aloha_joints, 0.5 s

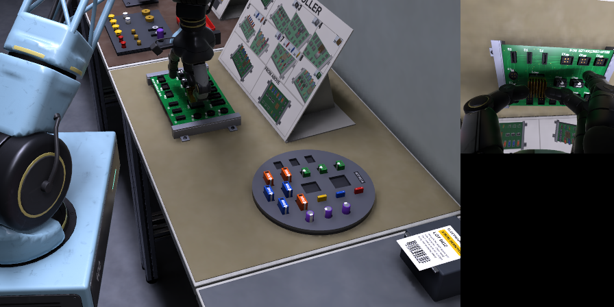R joints -60 45 12 100 -13 35 -29, 301 654 66, -1 4 -100, -30 95 4, 27, tips 0 -27 158, 30 95 176, 0 24 160, -30 95 176. Torso joints 579. Camera 346 -684 919, 2 79 -62, 100 -3 0
[-1.052, 0.780, 0.212, 1.737, -0.220, 0.612, -0.498, 0.18, 0.000, -0.027, 0.158, 0.030, 0.095, 0.176, 0.000, 0.024, 0.160, -0.030, 0.095, 0.176, 0.579]

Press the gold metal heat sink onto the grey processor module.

[-1.056, 0.796, 0.207, 1.735, -0.224, 0.598, -0.494, 0.08, 0.000, -0.021, 0.156, 0.030, 0.094, 0.176, 0.000, 0.016, 0.156, -0.030, 0.095, 0.176, 0.579]
